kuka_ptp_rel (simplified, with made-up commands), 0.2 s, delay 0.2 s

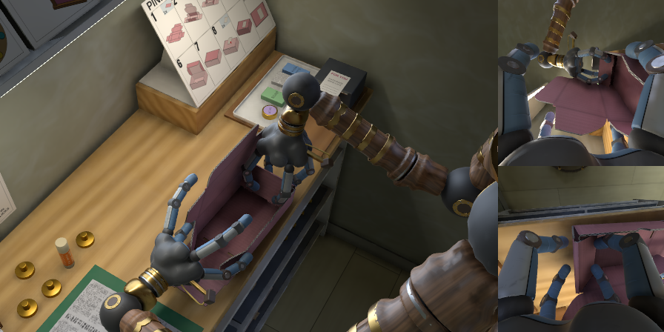R joints -62 8 53 109 5 -108 -32, 561 -75 845, 6 19 -98, 73 66 17, 69, tips 0 -45 178, 44 3 177, 0 44 177, -45 0 177. L joints 60 37 -89 62 136 -90 -66, 581 129 927, -17 -98 9, -71 5 -70, 195, tips 0 109 173, 107 0 178, 0 -107 179, -113 -1 176. Torso joints 458. Base. Camera 171 737 1983, 32 -56 -77, -85 -53 4

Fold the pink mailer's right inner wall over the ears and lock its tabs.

R: PTP_REL {A1 -0.56, A2 -0.39, A3 -0.93, A4 0.25, A5 -2.37, A6 0.58, A7 0.68}
L: GRIP(193.8)
